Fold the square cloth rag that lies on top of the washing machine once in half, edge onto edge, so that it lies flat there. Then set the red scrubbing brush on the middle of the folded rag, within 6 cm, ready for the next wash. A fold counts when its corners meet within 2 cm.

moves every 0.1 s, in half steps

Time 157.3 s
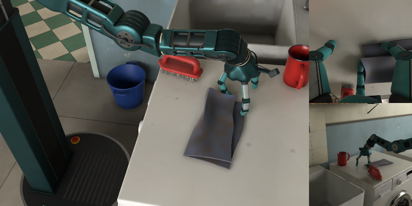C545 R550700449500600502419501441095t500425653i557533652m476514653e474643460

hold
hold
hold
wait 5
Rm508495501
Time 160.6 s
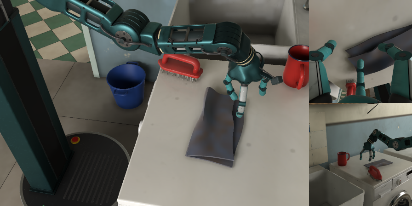C545 R549691435496600502405497468083t500425653i550529652m486508653e474639455

R494504462498512502500
R494506472498510502500
R495504483
R500502492500502500500
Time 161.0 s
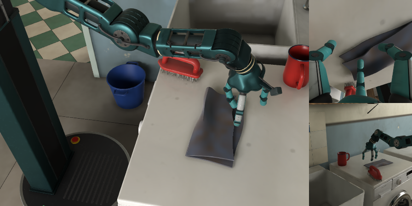C545 R548692429495600501403495474083t500425653i550529652m486508653e474637452

hold
hold
hold
Rm515491491
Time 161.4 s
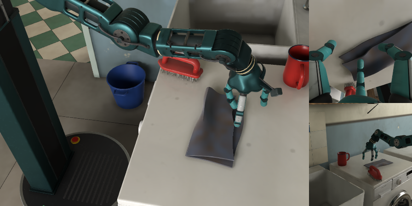C545 R548692428495600501403496475082t500425653i550529652m486508653e474636452

hold
Rm514492491
Rm513493490
Rm510494491
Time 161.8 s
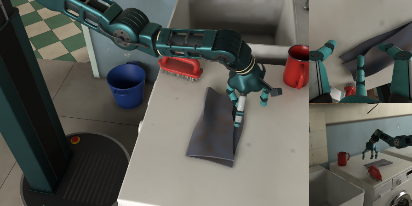C545 R548692429495600501403496475076t500425653i550529652m505497640e474636452

Rm507496492
Rm504498494
Rm503499494
hold
hold
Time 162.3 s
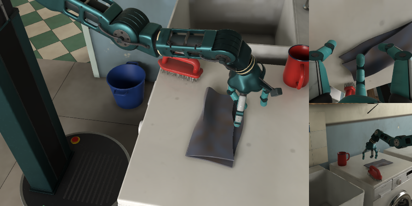C545 R548692429495600501403496475081t500425653i550529652m511494631e474637452

Rt500523502
Rt500529502
Rt500528500
Rt500525498
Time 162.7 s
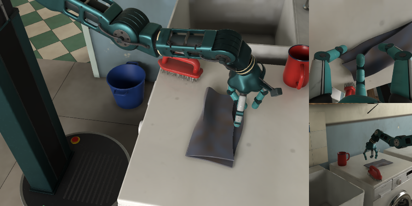C545 R548692429495600501403496475061t500456654i550529652m511493631e474637452

Rt500518498
hold
hold
hold
hold
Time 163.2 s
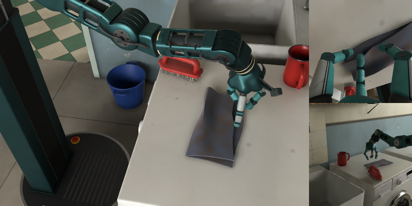C545 R548692429495600501403496475051t500470653i550529652m511493631e474636452

R492502498486502497500
R484506499473502492500
R479510502465502491500
R480508500463502490500
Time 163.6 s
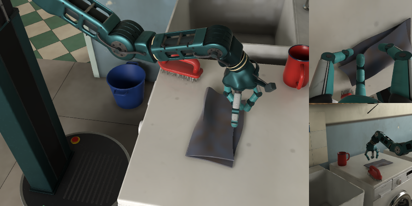C545 R545693428500599485403496476051t500470653i550529652m511493631e469650457

R480508500463504490500
R482510498463504490500
R482516498468502489500
R484520499474502488500
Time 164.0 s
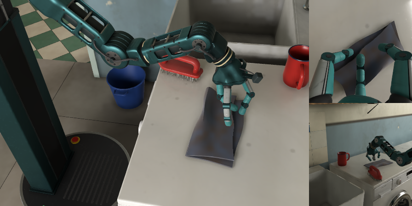C545 R541695427507591460402499479051t500470653i550529652m511493631e461664466

R488524500484502489500
R494524501492500490500
R498518500
R498512500498500498500
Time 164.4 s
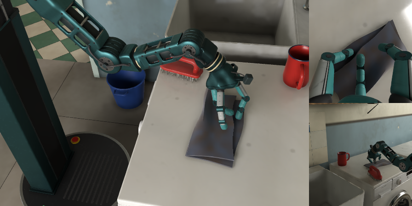C545 R540700427513587453402504480051t500470653i550529652m511493631e455670469

hold
hold
hold
R495500505
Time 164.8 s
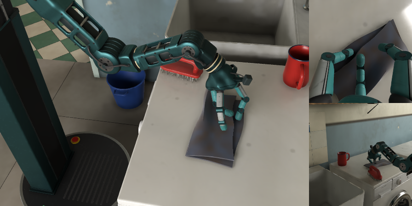C545 R540700427513587452402504480051t500470653i550529652m511493631e454671469

R490502508
R488500508502500502500
R491498504503500505500
R496492501505500515500
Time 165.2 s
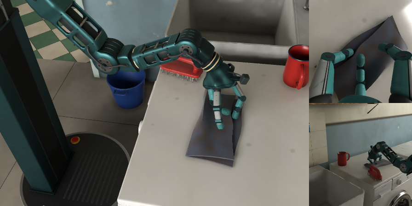C545 R537700428511588454402502480051t500470653i550529652m511493631e454672470

R500486498507500526500
R500484498508500532500
R500484500508500532500
R498482502508500530500
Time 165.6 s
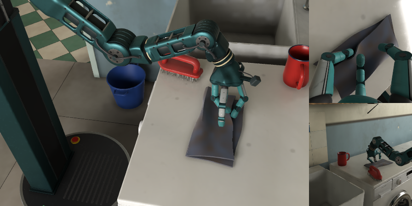C545 R537697428491591459404481479051t500470653i550529652m511493631e463662467

R498484502507500526500
R500492500505500517500
R502500500502500509500
R502506500
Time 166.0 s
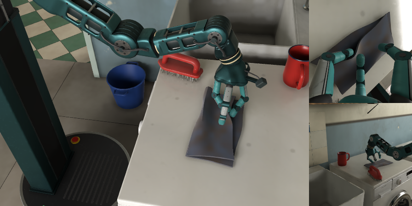C545 R536696428480590461407470479051t500470653i550529652m511493631e470653465

R502508500
R500510500
R498508500
R496504501
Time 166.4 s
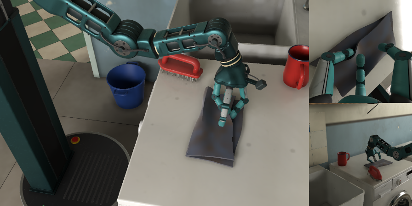C545 R536698428480590461407470479051t500470653i550529652m511493631e469654466

R494502501
R491500502
R489500502
hold
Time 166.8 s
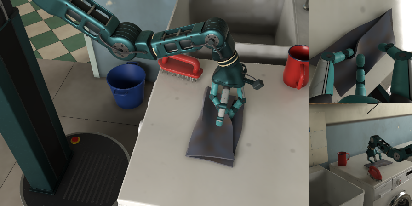C545 R534698429480590461407471479051t500470653i550529652m511493631e468656466

hold
hold
Rt500512500m495503507
hold
Rt500513500m495503507
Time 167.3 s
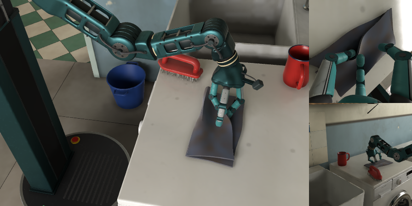C545 R534698428480590461407471479042t500479653i550529652m508495635e468656466

Rm497502505
hold
hold
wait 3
R504488499500500498500
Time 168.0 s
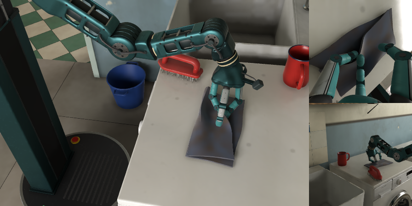C545 R534698428480590461407471479038t500484654i550529652m507496639e468656466

R509476498499500496500
R515470495499500494500
R517474495497500493500
R522478492498500491500
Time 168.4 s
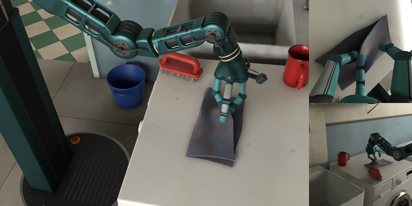C545 R537692428484590460406474479038t500484654i550529652m507496639e469654465

R526482491498500489500
R529490490498500489500
R531498490496500489500
R528504492498500491500
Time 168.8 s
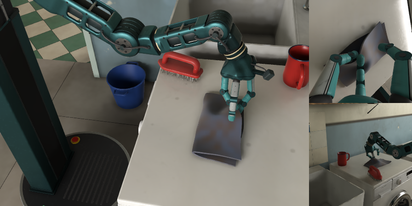C545 R544690426491591459404481480038t500484654i550529652m507496639e471651465

R524506495497500493500
R513506495
R507502497
R502500498500500498500
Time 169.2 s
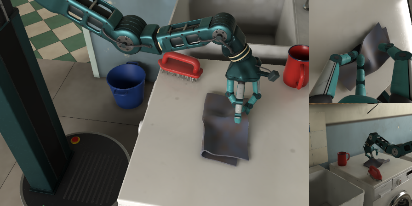C545 R547691425493590458403483480038t500484654i550529652m507496639e472649464

hold
hold
hold
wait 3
R502508500
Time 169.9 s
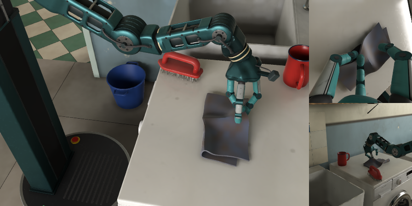C545 R547691424494591458403484480038t500484654i550529652m507496639e472650464

R504516501
R504516499
R502512498
R502510498
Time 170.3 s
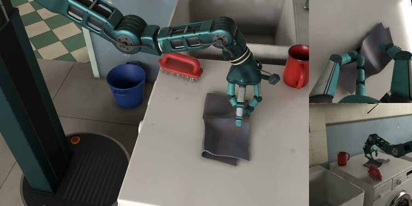C545 R548694424494591458403484480038t500484654i550529652m507496639e472649464

hold
hold
R500500500
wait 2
Rm505497493
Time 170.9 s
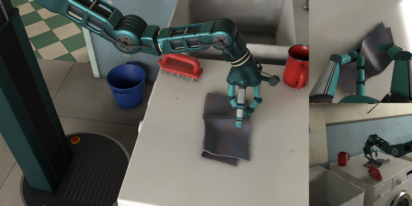C545 R548695424494591458403484480038t500484654i550529652m507496639e472649464

Rm507496491
Rm507496491
Rm505497492
Rm503498493
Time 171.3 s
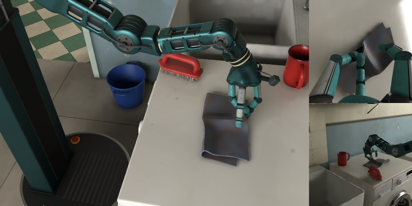C545 R548695424494591458403484480043t500486653i550529652m514492628e472649464

Rm502499494
Rm501499494
Rm501499494
Rm501499494
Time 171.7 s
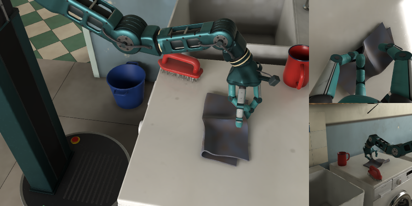C545 R548695424494591458403484480044t500486653i550529652m516491620e472649464

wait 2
Rt500501499m500500499
R500502500t500502498
R499510496t500503498
R496518491t500503498
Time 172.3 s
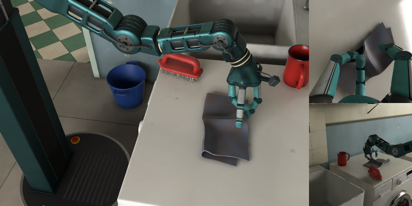C545 R548696424494591458403484480043t500488651i550529652m517490617e472649464

R488520487t500503498
R484516487t500502498
R483510482t500502498
R484504478t500502498
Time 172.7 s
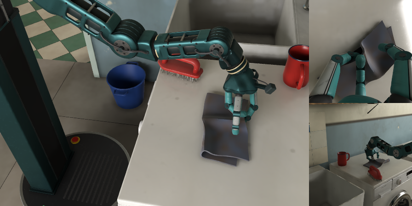C545 R545700421494591458403484480041t500491649i550529652m517490617e470652463

R487500475t500502498
R489500473498500498500t500502498
R492500472t500501498
R492502472
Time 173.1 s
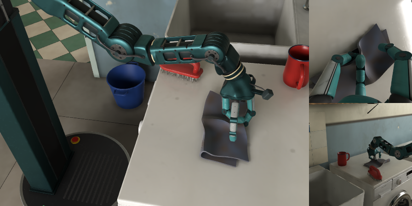C545 R543700415495590457403485480040t500493646i550529652m517490617e468653460

R491500474
R492500478
R495500485500500498500
R499500494
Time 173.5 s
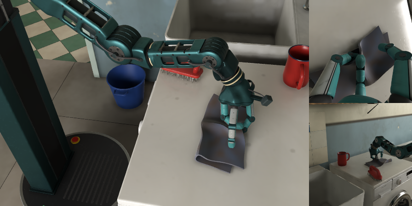C545 R541700410495590458403486480040t500493645i550529652m517490617e467653458

R500500498
hold
hold
R500498502506506499500
R497498504513514497500
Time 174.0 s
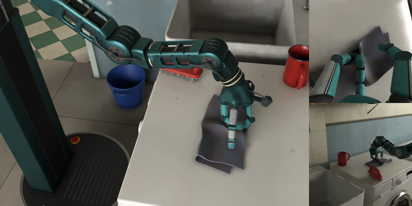C545 R541700410495591459403486481040t500493645i550529652m517490617e467653457

R497498504515520495500
R497498504515520495500
R500496502513516495500
R500498502511514496500
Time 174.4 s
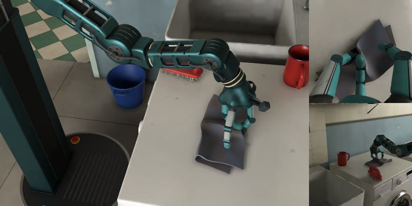C545 R541699411494595470401492493040t500493645i550529652m517490617e468651455

R499500504509510498500
R500500502506506499500
hold
hold
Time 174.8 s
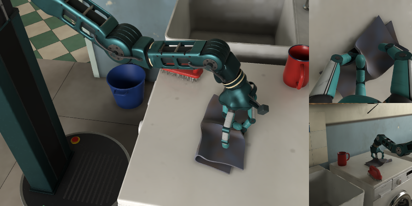C545 R541699412493597475400493498040t500493645i550529652m517490617e468649454

hold
Rt500489501i498499500m503498491
hold
Rt500489501m502499491
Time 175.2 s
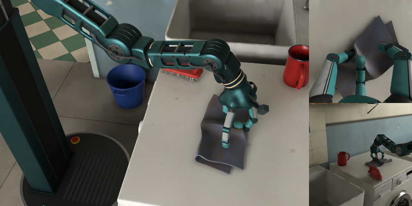C545 R541699412493597475400493498047t500483646i549528652m519489609e468649454

Rt500489500m501500493
Rt500489499m500500493
Rt500490500m500500494
Rt500494500m499500495
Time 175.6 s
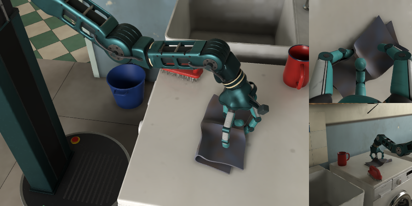C545 R541699412493597475400493498055t500471646i549528652m519489601e468649454

Rt500497500
hold
Rt500500499
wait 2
R497502504498510502500
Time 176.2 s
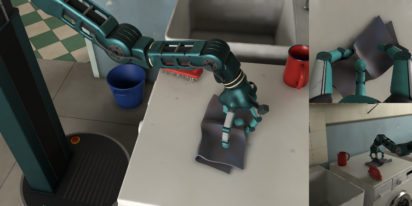C545 R541699412493597475400493499056t500469645i549528652m519489599e468650454

R497504505495520503500
R496506507495524505500
R497504505499526506500
R494502507503526505500
